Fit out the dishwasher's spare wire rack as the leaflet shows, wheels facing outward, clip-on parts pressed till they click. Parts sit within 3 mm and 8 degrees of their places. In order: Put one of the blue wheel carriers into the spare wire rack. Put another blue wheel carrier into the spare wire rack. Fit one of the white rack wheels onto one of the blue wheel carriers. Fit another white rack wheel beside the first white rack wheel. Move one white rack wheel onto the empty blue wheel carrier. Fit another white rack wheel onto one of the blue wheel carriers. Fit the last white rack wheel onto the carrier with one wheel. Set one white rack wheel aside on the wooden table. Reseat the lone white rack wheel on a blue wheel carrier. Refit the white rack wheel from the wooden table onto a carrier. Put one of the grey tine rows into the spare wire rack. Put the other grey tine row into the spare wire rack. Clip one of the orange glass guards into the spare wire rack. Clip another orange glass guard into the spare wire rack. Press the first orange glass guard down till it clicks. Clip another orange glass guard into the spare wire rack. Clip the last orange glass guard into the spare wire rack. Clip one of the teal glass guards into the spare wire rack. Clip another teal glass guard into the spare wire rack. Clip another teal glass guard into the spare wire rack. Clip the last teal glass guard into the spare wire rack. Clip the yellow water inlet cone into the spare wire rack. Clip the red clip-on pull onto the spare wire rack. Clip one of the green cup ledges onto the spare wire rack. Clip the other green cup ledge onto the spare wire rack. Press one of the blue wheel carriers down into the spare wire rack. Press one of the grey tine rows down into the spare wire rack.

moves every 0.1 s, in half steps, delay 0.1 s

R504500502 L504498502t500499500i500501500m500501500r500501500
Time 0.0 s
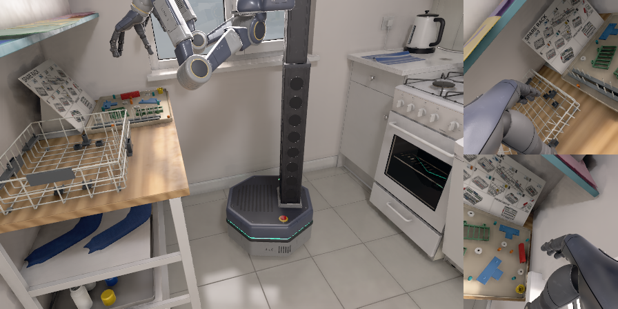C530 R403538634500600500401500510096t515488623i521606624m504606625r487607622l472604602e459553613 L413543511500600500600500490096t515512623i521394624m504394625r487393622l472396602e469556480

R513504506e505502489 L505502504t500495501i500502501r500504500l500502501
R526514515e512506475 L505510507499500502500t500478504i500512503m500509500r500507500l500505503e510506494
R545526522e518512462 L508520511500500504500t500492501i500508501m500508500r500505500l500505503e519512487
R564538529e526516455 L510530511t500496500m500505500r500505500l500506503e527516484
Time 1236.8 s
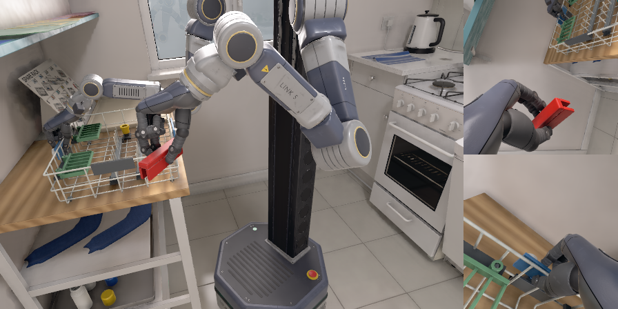C530 R354606455484599495405483474000t514540625i516557626m507544566r490542559l478540553e458582490 L465563360477593472592511461015t515469624i524440626m506439625r490457556l478459551e552572374

R502510501
R502510501t501506498i501495498
Rt500502499i500498499
R499506502t500499500i500501500
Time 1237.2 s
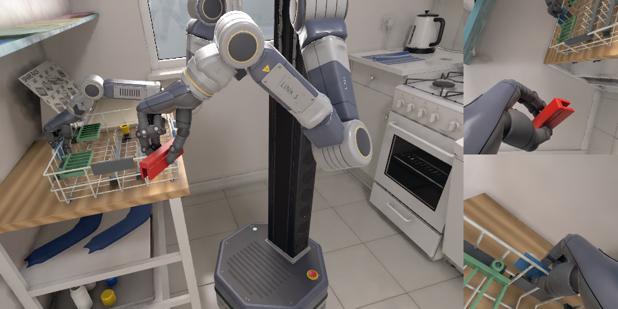C530 R354606455483598495405482474000t514540625i516557626m507544565r490542559l478540553e458582490 L466563360477593472592511461015t515469624i524440626m506439625r490457556l478459551e552572374

R500502500t500498500i500502500
R502500501t500497500i499504500
R502498501t500496500i499505500
Rt501488500i499510500m500499504r500499503l500499502
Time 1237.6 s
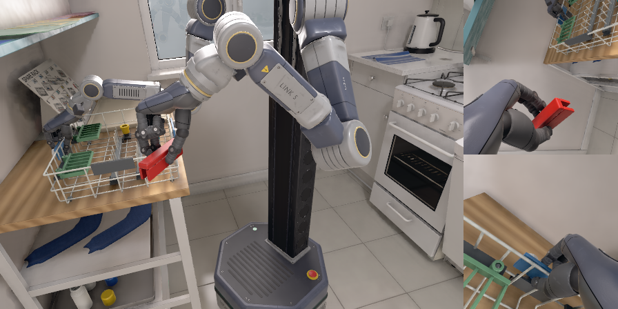C530 R354606455483599495405483474000t514537625i516559626m507544565r490542559l478540553e458582490 L465563360477593472592511461015t515469624i524440626m506439625r490457556l478459551e552572374

Rt501487499i499510499m500499507r500498503l500499504
Rt501491499i500507499m500500507r500498504 Lt502478493
Rm499501507r500499503l500500503
R501502503m499501506
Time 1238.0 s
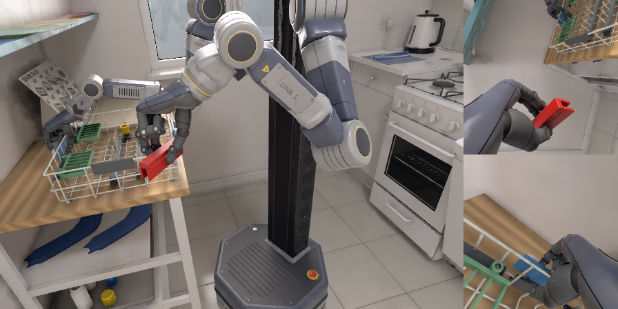C530 R354606454483598495405483474016t514525624i515569625m507543570r490540562l478539556e458582490 L465563360477593472592511461015t515469624i524440626m506439625r490457556l478459551e552572374

R501502503i500499500m499501507r500500502l500500502
R503488504m500500506r500501502l501500502
R505470504
R505448503m500499500
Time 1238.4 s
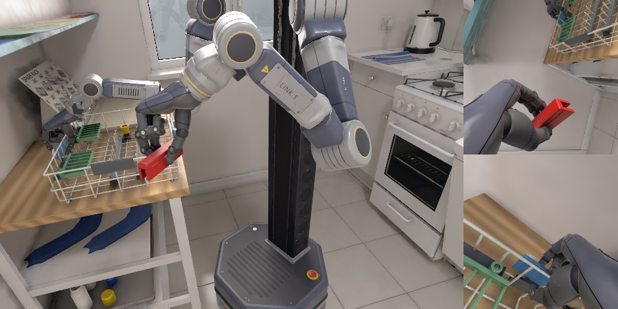C530 R354605455484599496405483474017t515524624i515570625m506544577r490540565l478539559e457582490 L465563360477593472592511461015t515469625i524440626m506439625r490457556l478459551e552572374

R510438503m500500497
R529450505m500500496
R550468506i500501500
R563486508t501504500i500497500m500500497r500500499l500500499
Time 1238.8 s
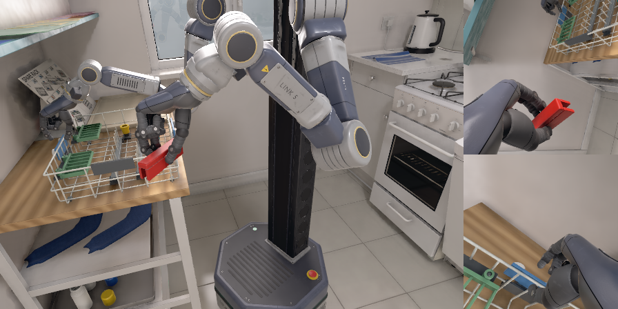C530 R357594455483598495405483474017t515524624i515569625m506544576r490540566l479539560e456581489 L465563360477593472592511461015t515469625i524440626m506439625r490457556l478459551e552572374

R567498512t501502500i500498500m500500499r500500501l500499500
R569508513t500503500i500497500r499500500
R570514511t500501500m500500501r500500501
R569518509t500503500i500498500m500499500r500500499
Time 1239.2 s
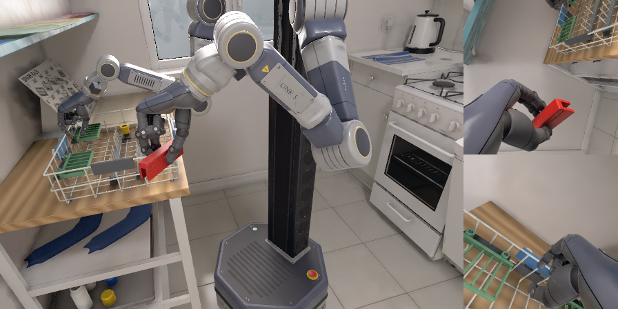C530 R371593457483598495405482474013t515527624i516567625m506544574r490540566l479539560e467585493 L465563360477593472592511461015t515469625i524440626m506439625r490457556l478459551e552572374

R569518509t500501500m500500501r500500501
R568522511t500503499i500497499m500500499r500500499l500501499
R563528512t500499500i500501500m500501500r500500501l500501500
R548528510t500503499i500497499m500500499r500500499l500500499
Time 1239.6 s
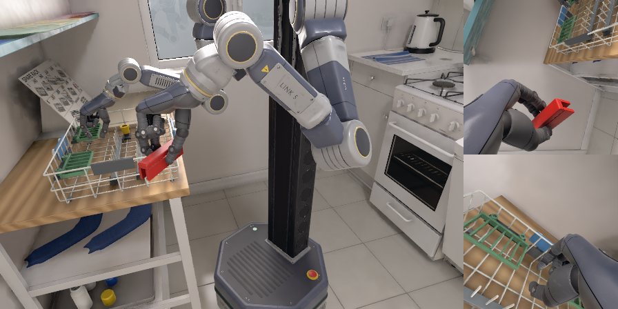C530 R386597459483598495405482474010t515529624i516565625m506543574r490540566l479539559e482586500 L465563360477593472592511461015t515469625i524440626m506439625r490457556l478459551e552572374

R532522507t500504499i500496499m500500497r500500497l500500498
R516514503
Rt500502500i500498500m500500497r500500497l501500497
R502500501m500500497r500500497l501501498
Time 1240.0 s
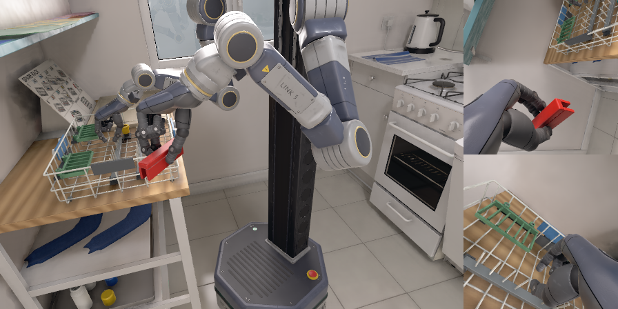C530 R394602461483598495405483474004t515533623i516561624m506543571r490540563l479539557e490586505 L465563360477593472592511461015t515469625i524440626m506439625r490457556l478459551e552572374

Rt499495502i499504502m500499503r500500502l500500502
R501500503i499504501r500501504
R501510503t500496501l500500503
R501520503m500501502r500500502l500500502
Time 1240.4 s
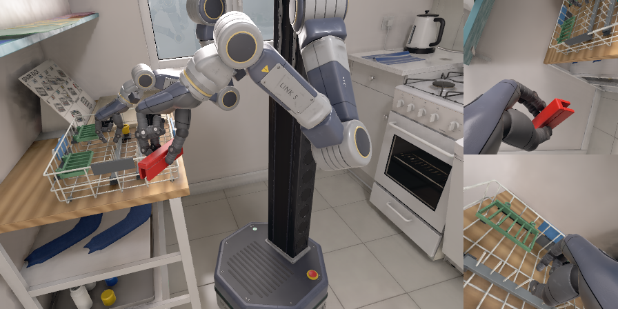C530 R394602460483599495405483474008t515530624i515564625m506542572r490540564l479539558e490586505 L465563360477593472592511461015t515469625i524440626m506439625r490457556l478459551e552572374

R502524501 Lt504478492
R502524501
R502518501
R501510503
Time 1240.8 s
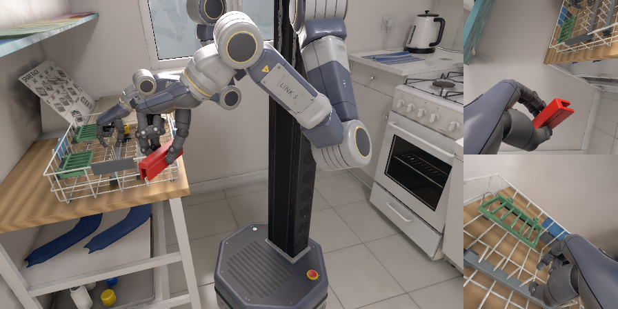C530 R394607460484599495405483474010t515528625i515565625m507543574r490540566l479539560e492585506 L465563360477593472592511461015t515469624i524440626m506439625r490457556l478459551e552572374

hold
hold
hold
Rt500506500i500496500
hold
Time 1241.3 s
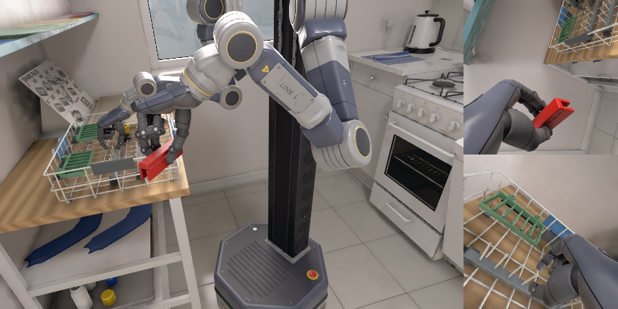C530 R394608461484599495405483474010t515528625i515565625m507543574r490540566l479539560e492585507 L465563360477593472592511461015t515469624i524440626m506439625r490457556l478459551e552572374

Rt500506500i501496500
Rt500505500i501495500
Rt500505500
Rt500505500i500495500
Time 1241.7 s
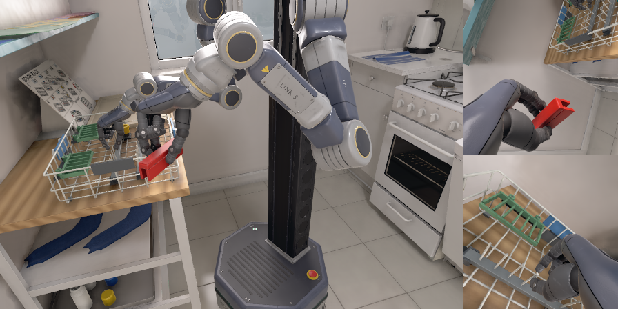C530 R394608461483599495405483474000t515536625i516559625m506543574r490540566l479539560e492585507 L465563360477593472592511461015t515469624i524440626m506439625r490457556l478459551e552572374

Rt500505500i500495500
Rt500505500i501495500
Rt500501500i501495500
R502500501t500505498i500496498m500500499r500500499l500500499
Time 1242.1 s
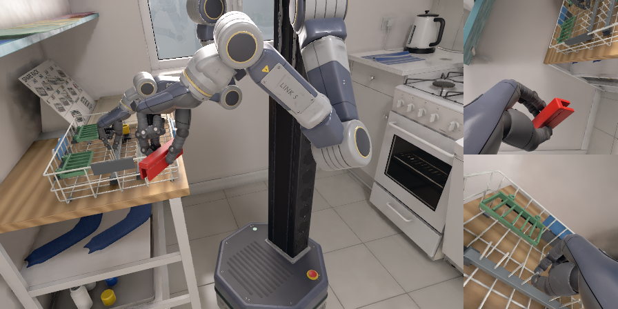C530 R394608461483599495405483474000t515540625i516555626m506543574r490540566l479539560e492585507 L465563360477593472592511461015t515469624i524440626m506439625r490457556l478459551e552572374

Rt500506498i500496498m500500497r500500497l500500497
Rt501509498i501495498
Rt501507498m500500497r500500497l501500497
Rm500500497r500501498l501501498
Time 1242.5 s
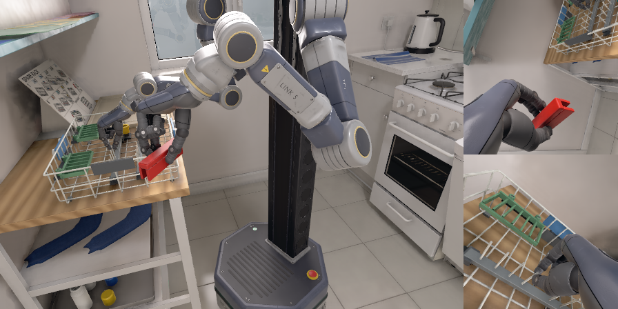C530 R394608461484599495405483474000t515542625i516555626m506543571r490540563l478539557e492585507 L465563360477593472592511461015t515469624i524440626m506439625r490457556l478459551e552572374

Rr500501498
R502498501
R502494501
hold
hold
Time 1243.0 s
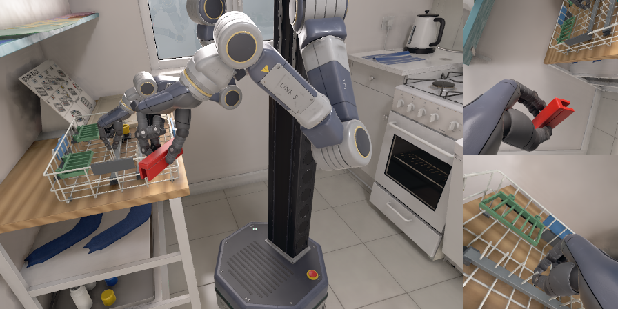C530 R394608461484599495405483474000t515542624i516555626m507543569r491541561l479540555e492585507 L465563360477593472592511461015t515469624i524440626m506439625r490457556l478459551e552572374

hold
R502496501
R502494501
hold
Rt502505499
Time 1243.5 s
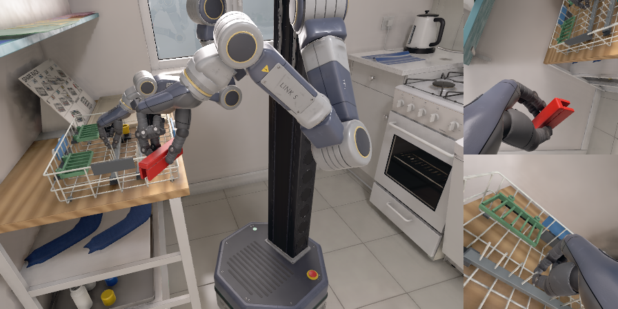C530 R394607461483599495405483474000t515542624i516554626m507543569r491541561l479540555e492585506 L465563360477593472592511461015t515469624i524440626m506439625r490457556l478459551e552572374

hold
hold
R500496500t503510497i501490497
R500494500t504516494i503483493m500501498r499500498l500500499
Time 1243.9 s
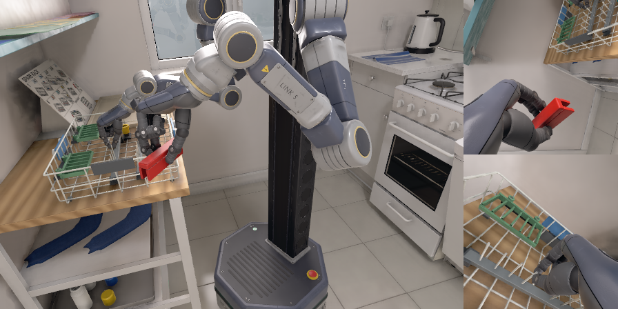C530 R394607461483599495405483474000t515542625i517554626m507543569r491541561l479540555e492585506 L465563360477593472592511461015t515469624i524440626m506439625r490457556l478459551e552572374

Rt504520492i504480491m500500497r499500497l500500498
R503498499t503523489i504478489m500500497
Rt504526486i504475486m500500497r500501497l500501498
Rt504519491i503482491l500501498
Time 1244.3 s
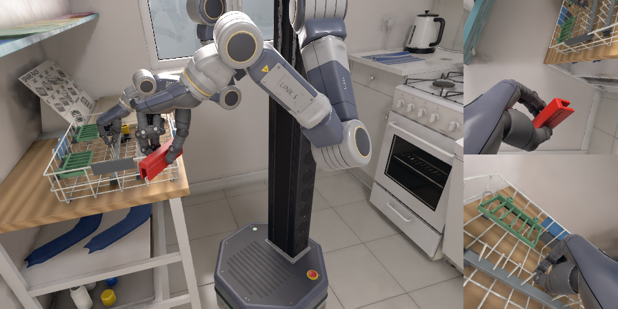C530 R394606461484599495405483474000t513546624i517550625m507544566r490541559l479540554e492585506 L465563360477593472592511461015t515469624i524440626m506439625r490457556l478459551e552572374

Rt505516493i503484492m500501498r500501498
Rt508517492i503484491m500501498r500501498l500501499
Rt509520490i503481489
Rt509524487i504477486r500501499l500500499
